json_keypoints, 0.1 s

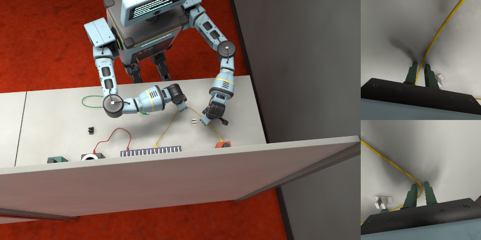R 440 -4 14, 1 20 -98, -100 3 0, 19. L 580 78 14, -19 -5 -98, 25 -97 0, 20. Base. Camera 989 -362 1341, -33 22 -92, 50 87 3
{"right": {"points": [439.0, -27.2, 131.4, 459.5, -4.3, 13.7, 420.0, -3.1, 13.7]}, "left": {"points": [602.7, 84.2, 131.4, 585.0, 59.3, 13.7, 575.1, 97.7, 13.7]}, "base": [0.0, 0.0, 0.000]}

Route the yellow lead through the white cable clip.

{"right": {"points": [439.8, -27.0, 129.5, 450.3, -4.0, 11.8, 430.3, -3.4, 11.8]}, "left": {"points": [602.9, 84.1, 129.4, 582.6, 68.8, 11.7, 577.6, 88.2, 11.7]}}
